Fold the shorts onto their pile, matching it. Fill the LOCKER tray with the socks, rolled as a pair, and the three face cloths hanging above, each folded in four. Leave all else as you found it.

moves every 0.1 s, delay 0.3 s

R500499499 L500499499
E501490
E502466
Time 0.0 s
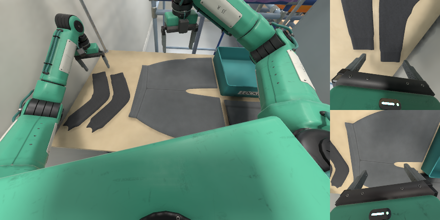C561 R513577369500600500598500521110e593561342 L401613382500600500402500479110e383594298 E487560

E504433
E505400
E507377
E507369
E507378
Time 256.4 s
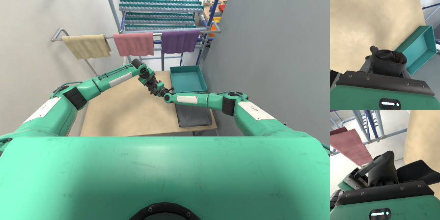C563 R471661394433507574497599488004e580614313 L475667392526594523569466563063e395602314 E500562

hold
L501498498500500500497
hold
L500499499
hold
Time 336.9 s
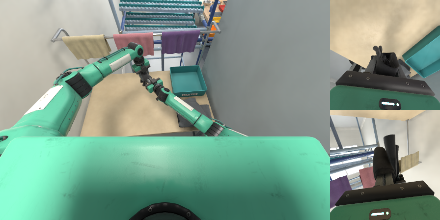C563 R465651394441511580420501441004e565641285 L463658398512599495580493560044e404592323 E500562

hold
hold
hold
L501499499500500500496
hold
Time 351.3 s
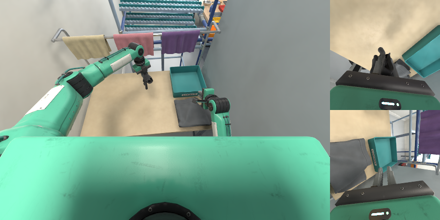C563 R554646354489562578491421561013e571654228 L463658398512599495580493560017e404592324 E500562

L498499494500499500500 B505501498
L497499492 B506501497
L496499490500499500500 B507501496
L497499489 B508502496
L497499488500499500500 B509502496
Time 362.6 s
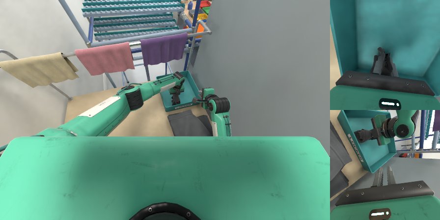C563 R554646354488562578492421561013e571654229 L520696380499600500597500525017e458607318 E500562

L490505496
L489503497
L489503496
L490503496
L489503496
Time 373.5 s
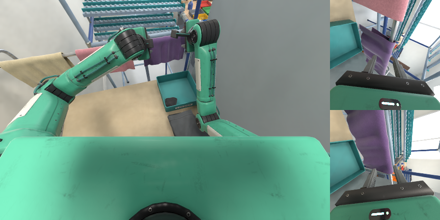C563 R521584395479553582487415552050e552631300 L479584385517550585488415552050e388594315 E500562

R501499499
hold
L501500499
L502500499
L502499498
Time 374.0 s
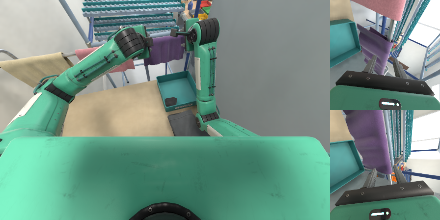C563 R521583395479553582487415552050e552630300 L479583385517549585488415551050e388593316 E500562

hold
hold
hold
R499503504505500501500 L500503504505500501500
R498507510510500503500 L498507510509500502500
R498509512511500503500 L497509512511500503500
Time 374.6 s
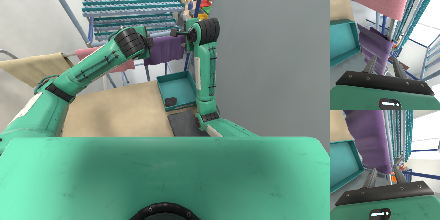C563 R521583395479553582487415552050e552630300 L480584385517549585488415551050e388593316 E500562

R497508512511500503500 L496508512511500503500
R496507513507500502500 L496508513507500502500
R496506514e496500501 L496507514
R497505515501500500500 L496505516
R497505514 L497505514
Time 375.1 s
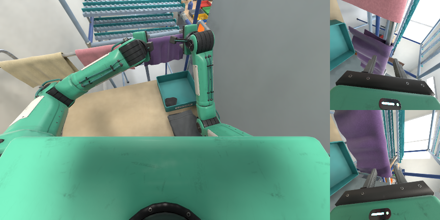C563 R520587401478540589490408538050e553635294 L478587390516537592491408538050e386597313 E500562

R498503508 L499502508
hold
L501498498
hold
hold
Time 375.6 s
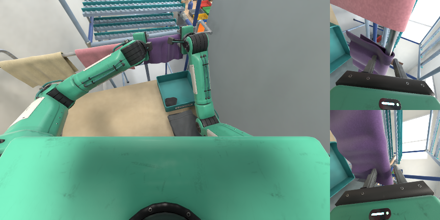C563 R518590408478537590491407536050e553634295 L476591398515535592491407536050e386598312 E500562

R501499499
R502499499
hold
hold
hold
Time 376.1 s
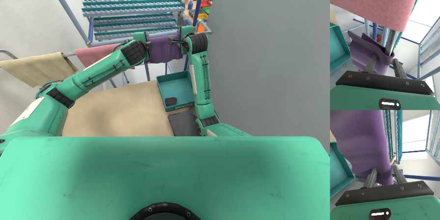C563 R518590408478537590491407536050e552634295 L476590398515535592491407536050e386598312 E500562

R501499499
hold
hold
hold
hold
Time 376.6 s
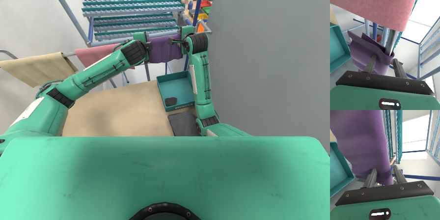C563 R518590408477537590491407536050e553634295 L476590398515535592491407536050e386598312 E500562

hold
hold
hold
hold
hold
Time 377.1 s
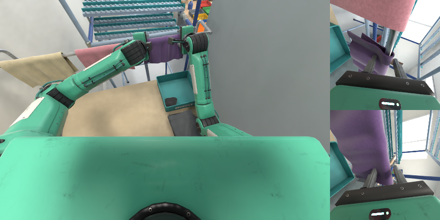C563 R519590408478537590491407536050e553634295 L476590398515535592491407536050e386598312 E500562

hold
hold
hold
hold
hold
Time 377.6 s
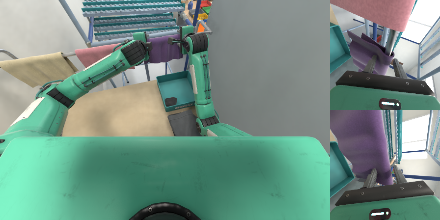C563 R519590408478537590491407536050e553634295 L476590398515535592491407536050e386598312 E500562

R501499499500500500480 L501499499500500500480
hold
hold
hold
L500499498
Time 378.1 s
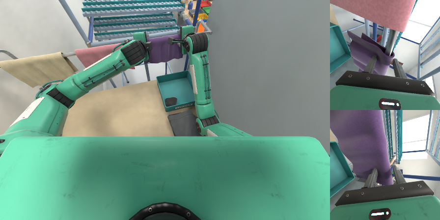C563 R519590408478537590491407536035e553634295 L476591398515535592491407537037e386598312 E500562

hold
hold
hold
hold
hold
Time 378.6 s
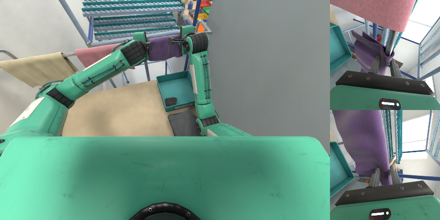C563 R519590408478537590491407536030e553634295 L476591398515535592491407536030e386598312 E500562

hold
R500499498500500500497 L501499499500500500497
hold
hold
R501499499500500500497
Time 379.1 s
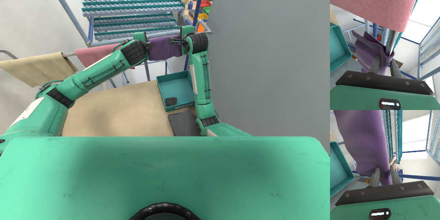C563 R519590408478537590491407536030e553634295 L476591398515535592491407536030e386598312 E500562

hold
R501500498500500500497 L501499498500500500497
hold
R501501498499500500497 L501500498500500500497
hold
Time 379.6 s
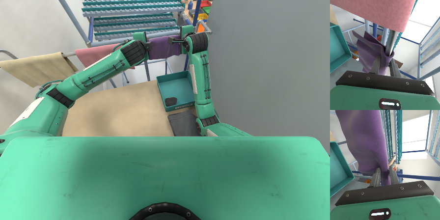C563 R518590408478537590491407536025e553634296 L476590398516535592491407536027e386598312 E500562

L501500498500500500497
hold
hold
hold
hold
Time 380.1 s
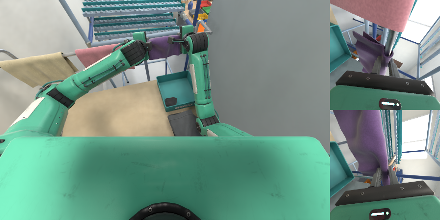C563 R518590408478537590491407536022e553634296 L476590398516534593491407536022e386598312 E500562

hold
hold
hold
hold
hold
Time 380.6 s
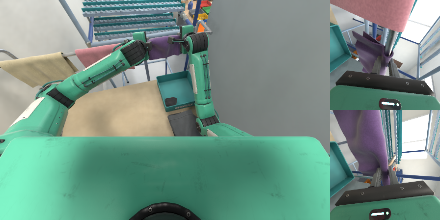C563 R518590408478537590491407536022e553634296 L476590398516534593491407536022e386598312 E500562

hold
hold
hold
hold
R501500497
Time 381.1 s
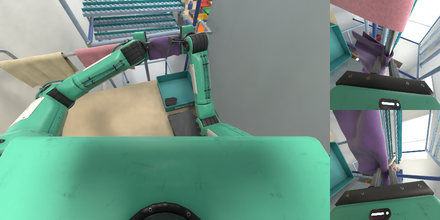C563 R518590408478537590491407536022e553634296 L476590398516534593491407536022e386598312 E500562

R501500496 L502500496
R502500496
R502500496500500500500 L502499495
R502500496
R502500495 L502500495
R502500495 L502500496
R502500496499500500497 L502500496
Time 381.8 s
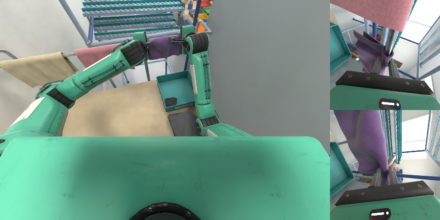C563 R519589407478537590491407536022e553634295 L477590397515534593491407536022e386598312 E500562

R502500497 L502500496
L502500495
R501500498500500500497 L502500495
R501500497 L502500496
R501500497499500500497 L502500496
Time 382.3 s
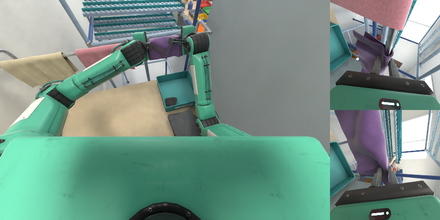C563 R519589406478537590491407536019e553635295 L477589397515534593491407536022e386598312 E500562

R502499498 L502500496
R502499498500500500497 L502500496499500500497
L502500496
R501499497500500500497 L502500496
R501498497 L502500496500500500497
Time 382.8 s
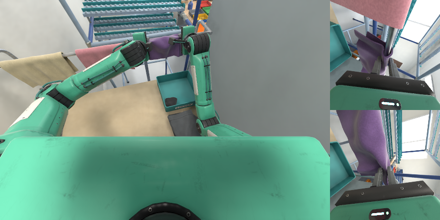C563 R519589405477537590491407536013e553635295 L477589396515534593491407536021e386598312 E500562

R501498498500500500497 L502500497
R501498498 L501500497499500500497
R501498498 L501500497
R501499498 L501500498500500501497
R501499498 L501499498
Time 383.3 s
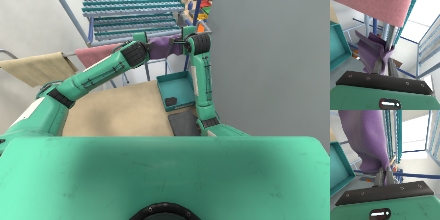C563 R520589405478537590491407536008e553635295 L477588394515534593491407536016e386598312 E500562

R501499497 L501499498500500500497e499496501
R501498497 L501499497e499496501
L501499497499500500497e500499501
R501499498
L501499499500500500497
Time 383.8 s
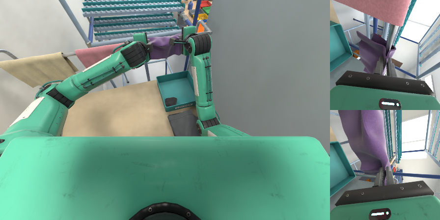C563 R520588404478537590491407536008e554636294 L478589393515534593491407536011e386598312 E500562

hold
hold
hold
hold
L501499499500500500507
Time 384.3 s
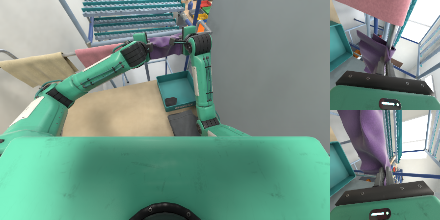C563 R520588403478537590491407536007e554636294 L478588393515535592491407536005e386597312 E500562

hold
hold
hold
hold
hold
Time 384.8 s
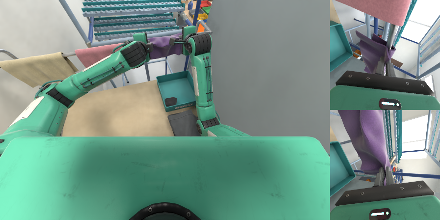C563 R520588403478537590491407536007e554636294 L478589393515535592491407537006e386597313 E500562

hold
R501499499500500500497 L501499498500500500492
hold
hold
hold
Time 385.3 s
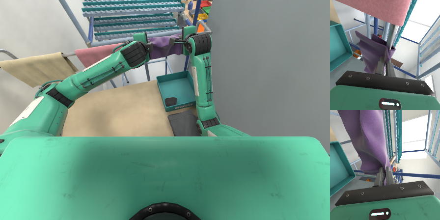C563 R520588403478537590491407536006e554636294 L478588393515535592491407537006e386597313 E500562

hold
L500499499
hold
hold
hold
hold
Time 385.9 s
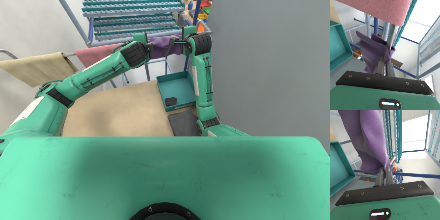C563 R520588403478537590491407536005e554636294 L478588393515535592491407537005e386597313 E500562

hold
hold
R502494495 L502494495
R503489490 L503489491
R503487488e497498503 L504486489
R503487488e497498503 L504486488
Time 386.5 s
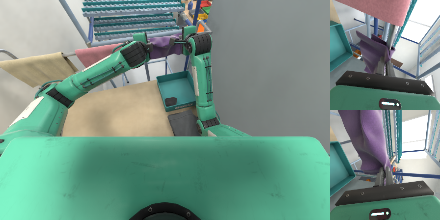C563 R520588403478537590491407536005e554636294 L478588393515535592491407537005e386597313 E500562

R503486488e498497503 L504487488
R503486488 L504487489
R503487489 L504487489
R504487489 L504488488
R504489487 L504489487
